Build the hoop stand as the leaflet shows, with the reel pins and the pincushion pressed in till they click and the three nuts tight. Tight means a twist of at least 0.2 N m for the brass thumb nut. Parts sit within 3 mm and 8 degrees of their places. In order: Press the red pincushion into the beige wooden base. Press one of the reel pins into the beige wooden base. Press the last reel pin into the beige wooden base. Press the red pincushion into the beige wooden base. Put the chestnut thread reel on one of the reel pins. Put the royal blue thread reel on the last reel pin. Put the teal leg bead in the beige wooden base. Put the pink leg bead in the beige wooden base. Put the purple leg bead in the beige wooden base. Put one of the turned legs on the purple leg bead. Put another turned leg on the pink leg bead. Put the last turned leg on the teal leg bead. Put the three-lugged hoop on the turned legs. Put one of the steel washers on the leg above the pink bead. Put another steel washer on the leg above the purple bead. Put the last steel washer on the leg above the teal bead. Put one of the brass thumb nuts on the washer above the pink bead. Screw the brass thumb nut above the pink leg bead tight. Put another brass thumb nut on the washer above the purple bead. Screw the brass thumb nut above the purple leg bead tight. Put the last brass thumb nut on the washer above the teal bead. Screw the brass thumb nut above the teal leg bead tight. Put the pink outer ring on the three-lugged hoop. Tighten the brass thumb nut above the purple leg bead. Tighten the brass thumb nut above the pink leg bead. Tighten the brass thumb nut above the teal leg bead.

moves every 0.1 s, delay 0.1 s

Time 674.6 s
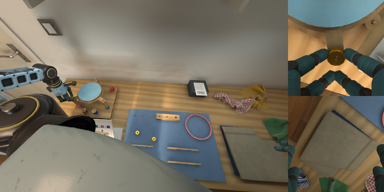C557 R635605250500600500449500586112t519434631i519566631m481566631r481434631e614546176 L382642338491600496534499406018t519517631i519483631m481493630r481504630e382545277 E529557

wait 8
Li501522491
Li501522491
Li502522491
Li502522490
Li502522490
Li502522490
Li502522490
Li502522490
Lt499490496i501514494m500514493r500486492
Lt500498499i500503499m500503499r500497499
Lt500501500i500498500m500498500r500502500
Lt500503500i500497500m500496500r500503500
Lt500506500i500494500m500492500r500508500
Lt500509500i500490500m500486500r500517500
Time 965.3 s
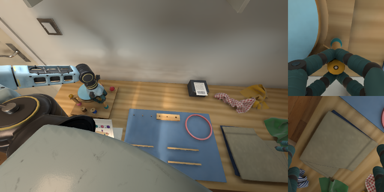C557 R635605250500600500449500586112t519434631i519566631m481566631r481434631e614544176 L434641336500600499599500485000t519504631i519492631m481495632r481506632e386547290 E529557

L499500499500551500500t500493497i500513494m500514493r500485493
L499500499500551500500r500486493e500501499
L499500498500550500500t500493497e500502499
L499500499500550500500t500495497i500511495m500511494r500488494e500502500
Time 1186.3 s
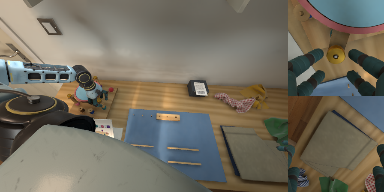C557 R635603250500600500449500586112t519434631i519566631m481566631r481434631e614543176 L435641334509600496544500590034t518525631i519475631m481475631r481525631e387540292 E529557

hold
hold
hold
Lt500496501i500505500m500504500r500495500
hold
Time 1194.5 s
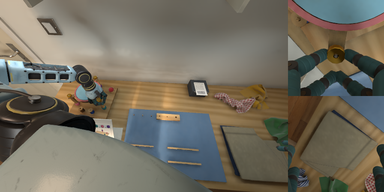C557 R635603250500600500449500586112t519434631i519566631m481566631r481434631e614543176 L435641333508600495560500580018t519517630i519483631m481495630r481505630e387540292 E529557

hold
hold
L499499499
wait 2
Lt500490496i500519492m500516491r500484491
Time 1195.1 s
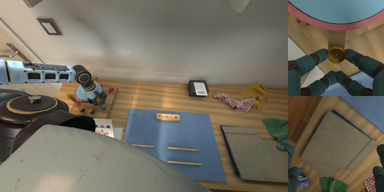C557 R635603250500600500449500586112t519434631i519566631m481566631r481434631e614543176 L435641333508600494563500578019t519518630i519483631m481495630r481505630e387540292 E529557

Lt500499500i500499500m500499500r500499500
Lt500502500i500498500m500498500r500502500
Lt500504500i500496500m500496500r500504500
Lt500509500i500492500m500487500r500514500
Lt500510501i500492500m500484501r500516501
Lt500504501i500497500r500514501
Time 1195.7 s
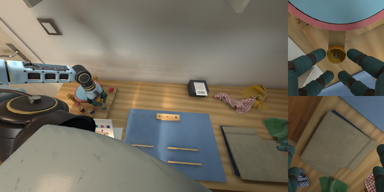C557 R635603250500600500449500586112t519434631i519566631m481566631r481434631e614543176 L435641333508600494564500577032t519525630i519476631m481486630r481514630e387540292 E529557

Lt499498501m500492501
Lm500496500
hold
hold
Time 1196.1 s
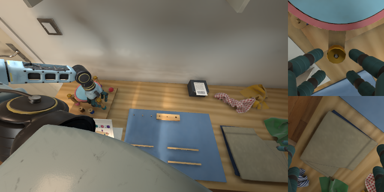C557 R635603250500600500449500586112t519434631i519566631m481566631r481434631e614543176 L435641333508600494564500577034t518525631i519474631m481475631r481524631e387540292 E529557

L499497499
L499494499
L500490499
L500486500t500503500i500498500m500498500r500503500
L501481500e496497490
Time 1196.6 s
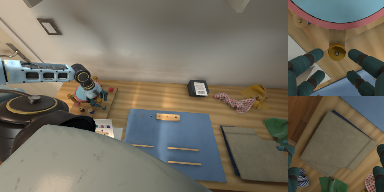C557 R635603250500600500449500586112t519434631i519566631m481566631r481434631e614543176 L435639332508600494564500577034t518525631i519475631m481475631r481525631e387539291 E529557

L501476499t500505500i500495500m500495500r500506500
L504474499500498500500t500505500i500495500m500494500r500506500
L509474501500496501500t500505500i500495500m500494500r500505500
L517476504501492501500t500507500i500492500m500492500r500508500
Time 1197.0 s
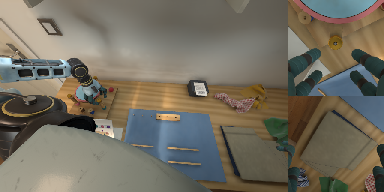C557 R635604250500600500449500586112t519434631i519566631m481566631r481434631e614543176 L436630333507600495562500578044t518531631i519470631m481470631r481530631e385538287 E529557

L525479506501489501500i500494500m500494500r500505500
L532482508501485502500t500508500i500491500m500491500r500508500
L536485509500483502500t500505500i500495500m500494500
L539487509501481502500t500508500i500492500m500491500r500509500
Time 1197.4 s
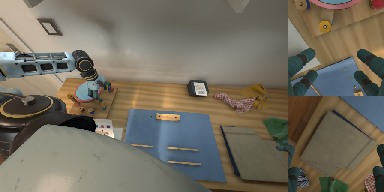C557 R635604250500600500449500586112t519434631i519566631m481566631r481434631e614543176 L445623335506600497550500587061t518539631i519462631m481462631r481538631e386539290 E529557

L540488508501481502500m500494500r500506500
L541487508501481502500t500508500i500491500m500492500r500509500
L541487508501481502500r500506500
L538487507501483502500t500506500i500493500m500493500r500507500
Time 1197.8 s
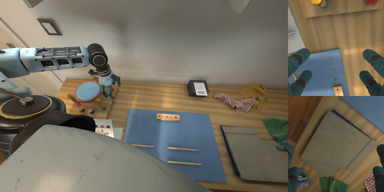C557 R635604250500600500449500586112t519434631i519566631m481566631r481434631e614543176 L459618339503600499528500596077t518547632i519454631m481454631r481546631e391546300 E529557

L533488506501485502500t500505500i500494500m500494500r500506500
L524491504501489501500
L516493503501493500500
hold
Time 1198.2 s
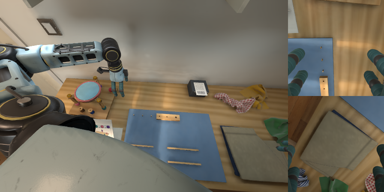C557 R635604250500600500449500586112t519434631i519566631m481566631r481434631e614543176 L470615341501600500511500599089t518553632i519448631m481448631r481552631e399551310 E529557

L502498500500499500500
hold
hold
hold
hold
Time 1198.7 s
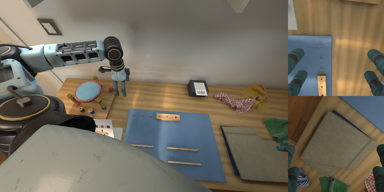C557 R635604250500600500449500586112t519434631i519566631m481566631r481434631e614543176 L472614341501600500509500600089t518553632i519447631m481447631r481553631e400552312 E529557

L499500499
L499501499
hold
hold
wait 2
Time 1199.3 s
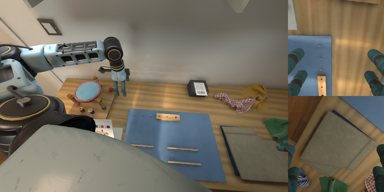C557 R635604250500600500449500586112t519434631i519566631m481566631r481434631e614543176 L472614341501600500509500600089t518553632i519447631m481447631r481553631e400552312 E529557

hold
hold
hold
hold
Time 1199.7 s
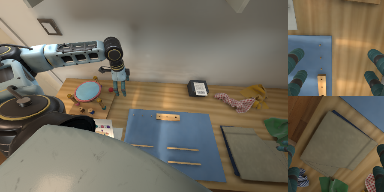C557 R635604250500600500449500586112t519434631i519566631m481566631r481434631e614543176 L472614341501600500509500600089t518553632i519447631m481447631r481553631e400552312 E529557

hold
hold
hold
hold
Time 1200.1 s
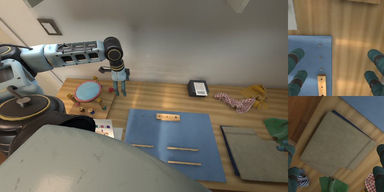C557 R635604250500600500449500586112t519434631i519566631m481566631r481434631e614543176 L472614341501600500509500600089t518553632i519447631m481447631r481553631e400552312 E529557

done
